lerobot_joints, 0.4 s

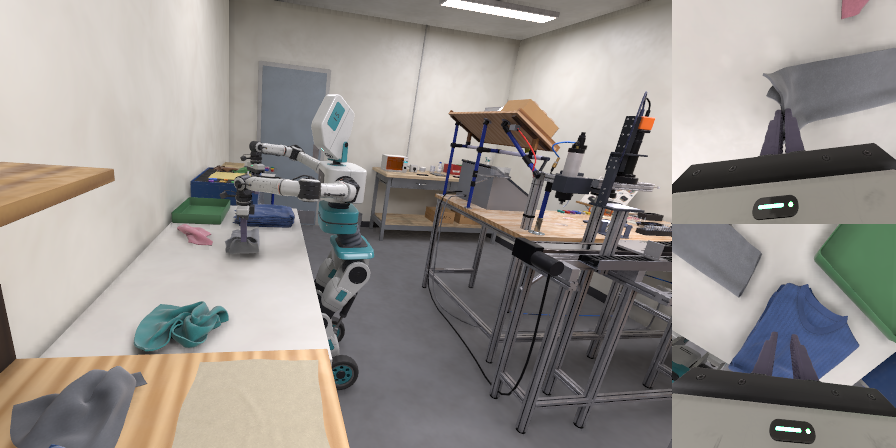R joints 113 47 -101 91 -75 96 13, 490 -267 1021, 0 0 -100, 50 -86 0, 24. L joints 103 51 -104 88 104 -82 -145, 508 277 924, 0 -12 -99, 0 -99 12, 5. Torso joints 332. Base. Camera 397 1733 1455, -19 -94 -29, -98 17 9
{"right_j1.pos": 113.1, "right_j2.pos": 47.3, "right_j3.pos": -100.6, "right_j4.pos": 90.7, "right_j5.pos": -74.5, "right_j6.pos": 96.3, "right_j7.pos": 12.5, "right_grip.pos": 19, "left_j1.pos": 102.9, "left_j2.pos": 51.0, "left_j3.pos": -104.2, "left_j4.pos": 88.5, "left_j5.pos": 104.2, "left_j6.pos": -82.1, "left_j7.pos": -144.7, "left_grip.pos": 4, "t1.pos": 332.0, "forward.pos": 0.0, "left.pos": 0.0, "turn_left.pos": 0.0}

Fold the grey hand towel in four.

{"right_j1.pos": 113.1, "right_j2.pos": 47.3, "right_j3.pos": -100.6, "right_j4.pos": 90.7, "right_j5.pos": -74.5, "right_j6.pos": 96.3, "right_j7.pos": 12.5, "right_grip.pos": 19, "left_j1.pos": 106.4, "left_j2.pos": 45.3, "left_j3.pos": -102.2, "left_j4.pos": 87.5, "left_j5.pos": 106.5, "left_j6.pos": -86.4, "left_j7.pos": -139.4, "left_grip.pos": 0, "t1.pos": 331.7, "forward.pos": 0.1, "left.pos": 0.0, "turn_left.pos": 0.0}
